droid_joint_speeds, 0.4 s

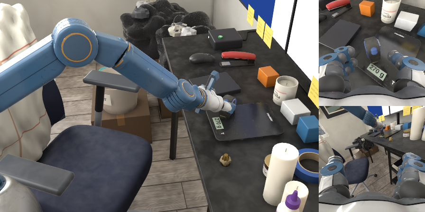R joints 32 40 3 135 85 66 -72, 388 -94 134, 42 90 -7, 84 -42 -35, 115, tips 0 -72 116, 15 70 117, -15 70 117. L joints 4 55 -13 77 63 -30 36, 711 386 97, 68 51 -53, 60 -80 0, 63, tips 0 43 116, 15 -43 117, -15 -43 117. Torso joints 132. Camera 443 -481 759, 7 80 -60, 99 -12 -4

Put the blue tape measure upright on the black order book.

[0.00, 0.00, 0.00, 0.00, 0.00, 0.00, 0.00, 0.00, 0.000, 0.000, 0.000, 0.000, 0.000, 0.000, 0.000, 0.000, 0.000, 0.13, 0.35, -0.02, -0.56, 0.27, 0.17, -0.30, 0.47, 0.000, -0.003, 0.000, 0.000, 0.002, 0.000, 0.000, 0.002, 0.000, 0.000]
